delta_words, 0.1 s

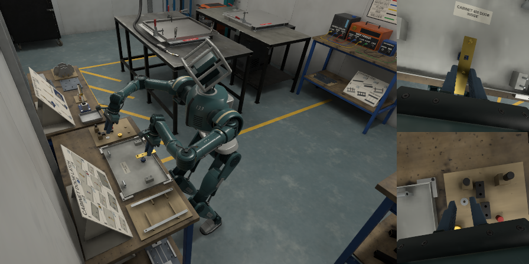R -492 987 1240, -34 91 -25, -60 0 80, 28. L -225 997 1072, -27 95 -16, -52 -1 85, 23. Base. Camera 1055, 3 62 79, 100 -5 0

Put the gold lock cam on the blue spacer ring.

R right 0 L right 1 down 5 near 1 close 23 B500500500
